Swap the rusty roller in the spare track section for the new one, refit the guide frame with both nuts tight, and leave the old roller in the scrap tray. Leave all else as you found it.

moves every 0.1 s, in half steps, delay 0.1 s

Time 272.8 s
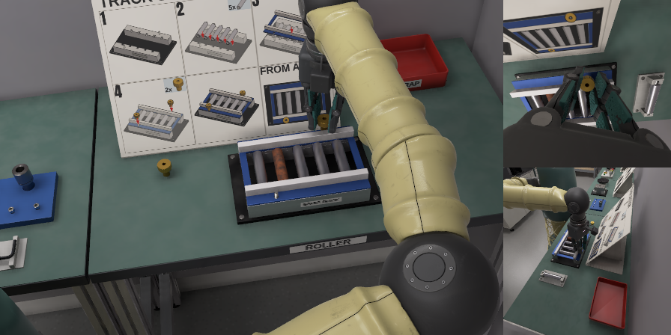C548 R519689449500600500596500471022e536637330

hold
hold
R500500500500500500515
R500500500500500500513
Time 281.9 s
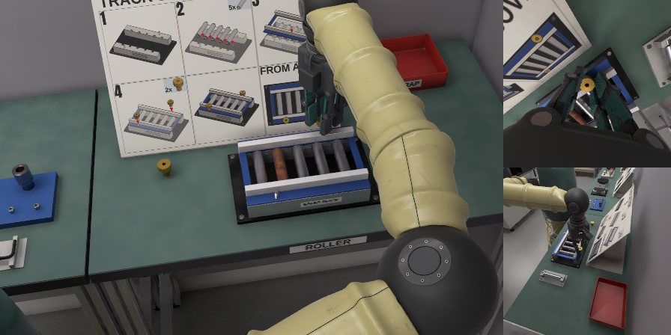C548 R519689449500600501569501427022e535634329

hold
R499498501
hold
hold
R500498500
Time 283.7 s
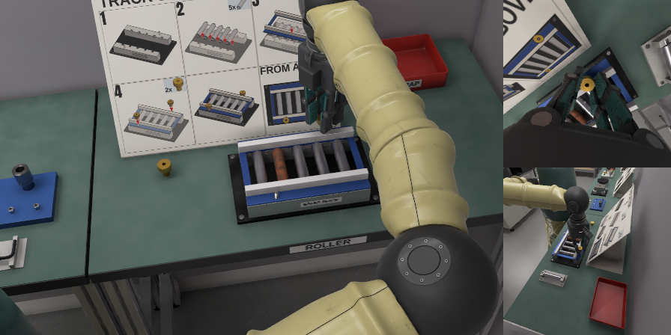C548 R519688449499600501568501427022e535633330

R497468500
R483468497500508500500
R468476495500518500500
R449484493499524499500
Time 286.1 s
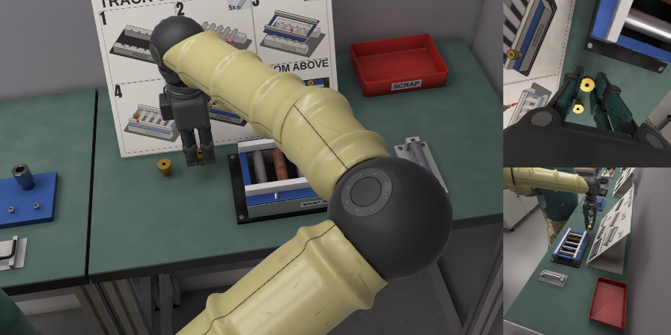C548 R463699441500600500512500401022e524619339

hold
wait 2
R500500500
R499502501
R499504501
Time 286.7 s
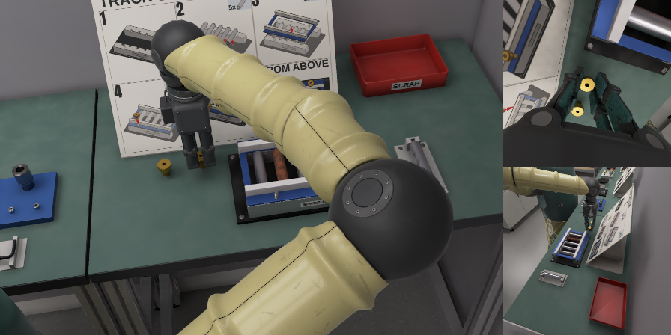C548 R463699441500600500512500401022e524619340

hold
R500502500
R499502499
R499504499
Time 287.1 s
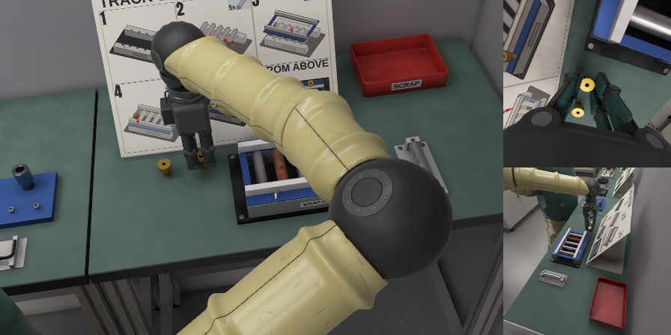C548 R463700441500600500512500401022e524619340

R500504500
hold
R500502500
R497502500
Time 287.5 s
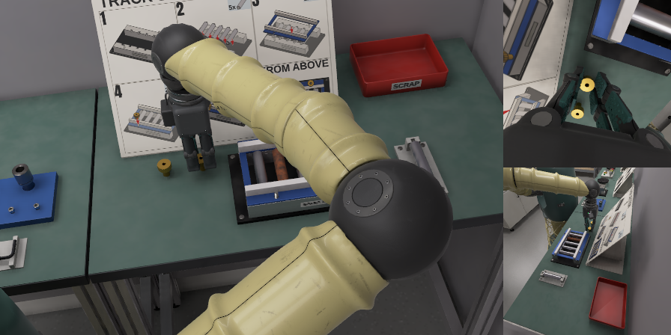C548 R463701441500600500512500401022e524620340

R499504501
R500500500
hold
hold
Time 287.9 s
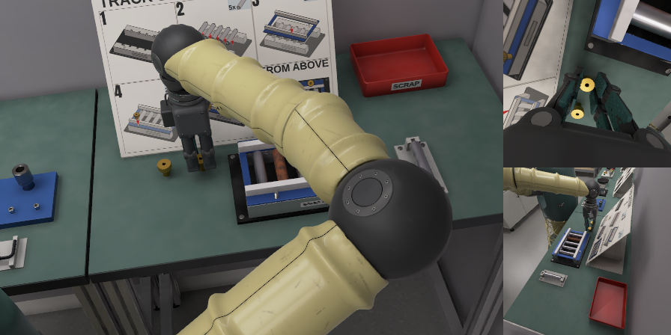C548 R463701441500600500512500401022e524620340

hold
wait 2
R500500500500500500514
hold
R499500501500500500503
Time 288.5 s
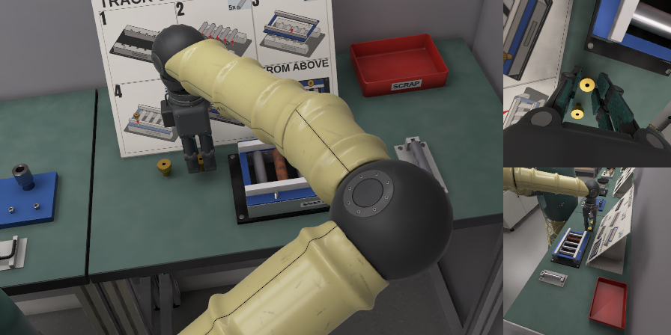C548 R463701441500600500512500401035e524620340

hold
hold
hold
R500500500500500500513
hold
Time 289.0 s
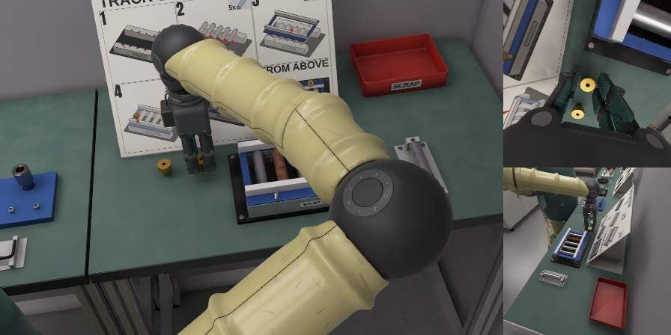C548 R463701441500600500512500401032e524620340

hold
hold
hold
hold
R500482500
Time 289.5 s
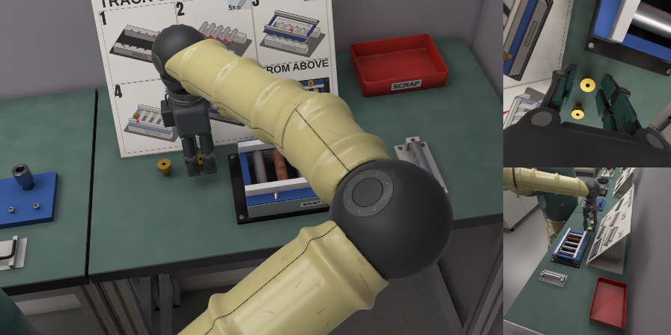C548 R463701441500600500512500401045e524620340

R503464500
R506452497
R511450495
R527452488
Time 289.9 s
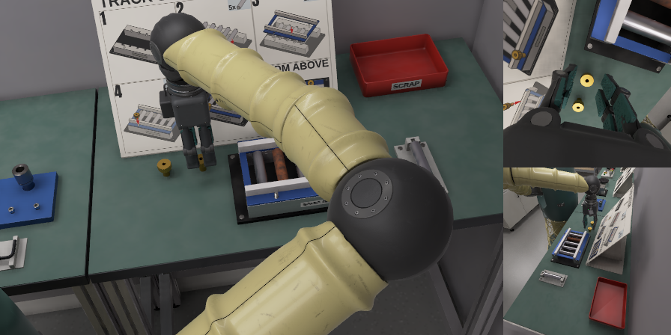C548 R464693441500600500512500401045e524616337

R543458478497500500503
R550472474499500501503
R550486474500500500493
R551494470
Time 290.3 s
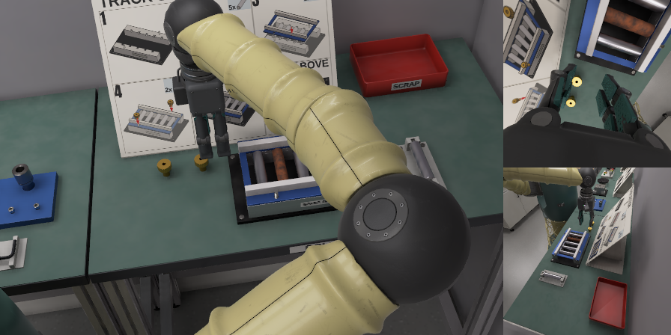C548 R474685436499600500512500401043e527616327

R552496467
R557496467
R560494470499500499497
R560496470
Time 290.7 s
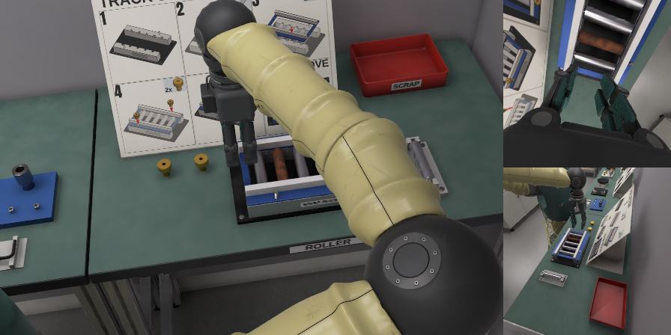C548 R486684429500600500512500401038e532618316

R557496470
R556498471
R554498476500500500496
R551506481
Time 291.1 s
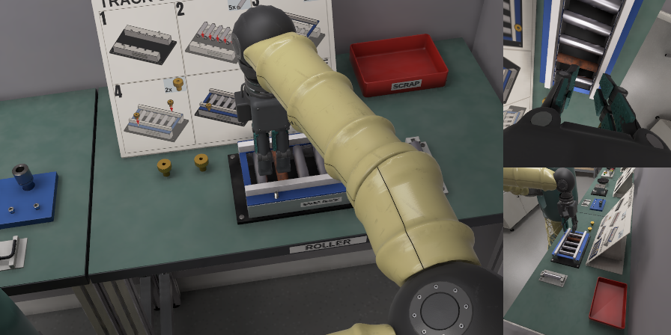C548 R499684422500600500512500401035e535620307

R548514484
R538520491
R526520495
R511512497
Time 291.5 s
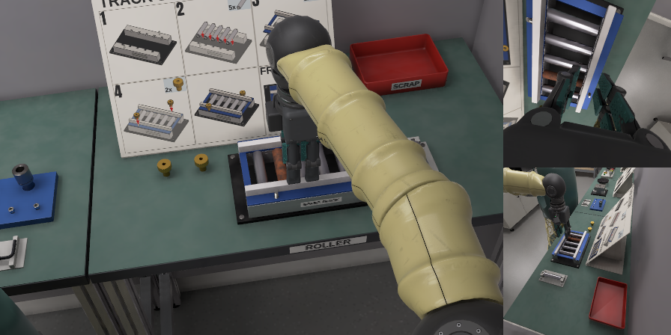C548 R508687419500600500512500401035e537624302

R503502500500500500503
R500498500500500500503
hold
R500500500500500500496
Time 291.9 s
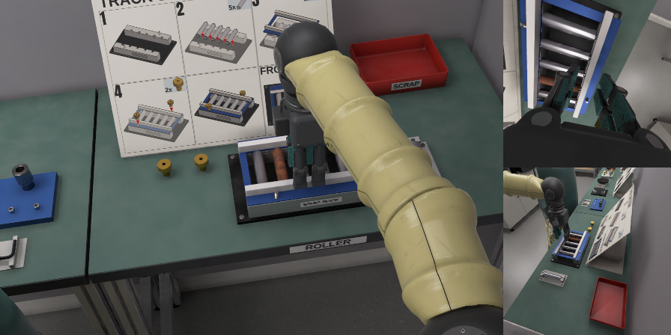C548 R509688419500600500512500401038e537624302

hold
hold
hold
hold
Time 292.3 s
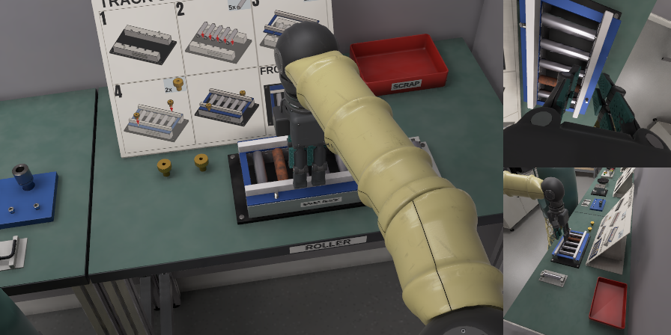C548 R509688419499600500512500401034e537624302

R499502501
R499506501500500500503
R500508500500500500497
R500510500
R499510499
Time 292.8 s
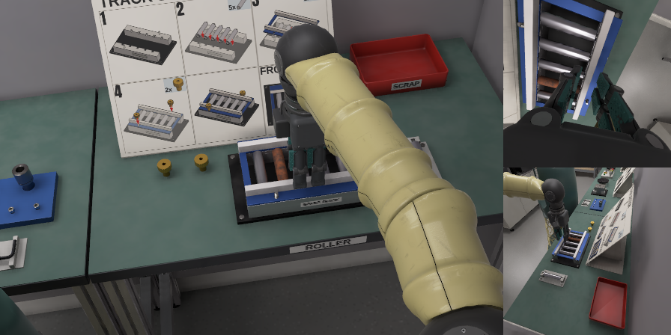C548 R509690419499600500512500401030e538625302

R499512499
R500512500
R501512501500500500496
R499512501
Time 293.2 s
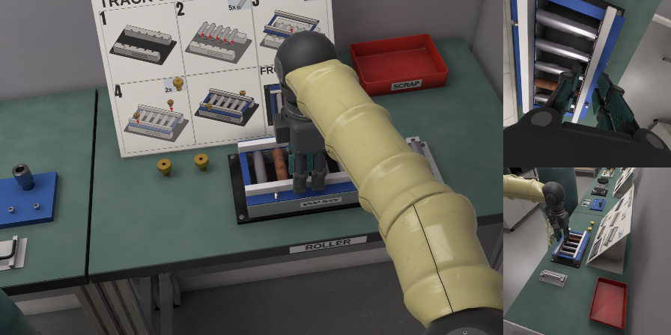C548 R510692419500600500512500401027e538626302

R499510501
hold
R500502500
hold
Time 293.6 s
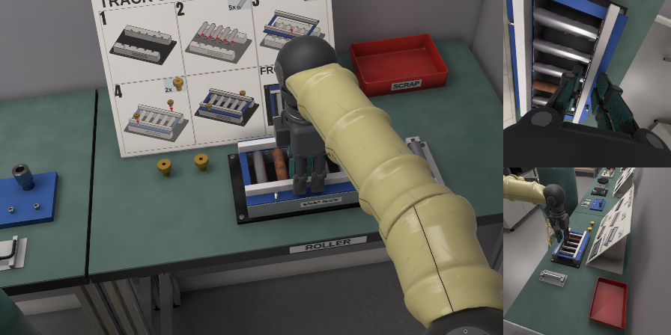C548 R509694419499600500512500401027e538626303

hold
R499500501500500500487
hold
hold
hold
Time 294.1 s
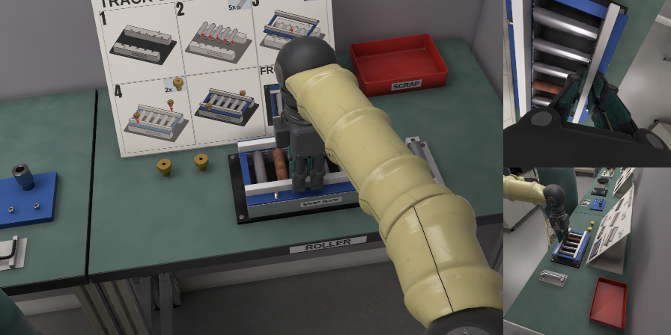C548 R509694419499600500512500401014e538626303

R500500500500500500487
hold
hold
hold
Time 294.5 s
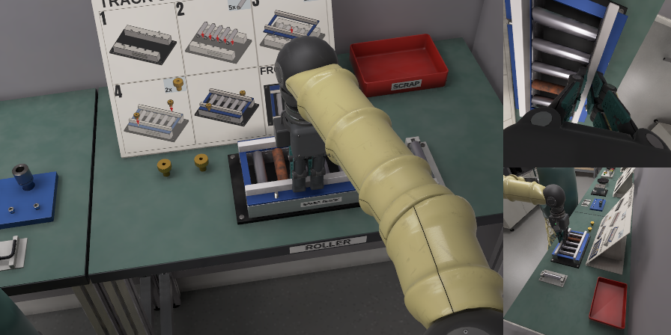C548 R509694419499600500512500401012e538626303

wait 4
R499498501
R499494501
R499492501
R499488501
R500486503
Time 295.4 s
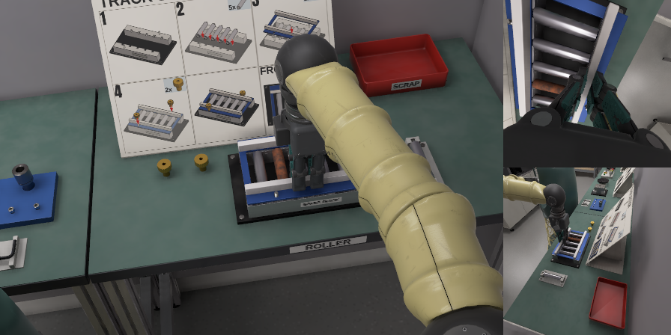C548 R509693419499600499512499401012e538626303

R500486503
R499486501
R500484500
R500484500
